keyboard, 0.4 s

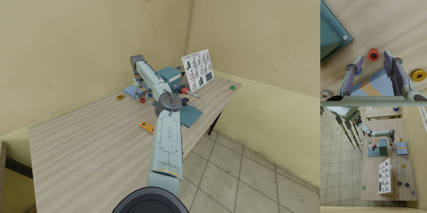R -132 447 651, 0 100 0, -98 0 -20, 54. Base. Head -12 40. Camera 505, 0 64 76, 100 0 0

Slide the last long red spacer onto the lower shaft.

> f19 j1
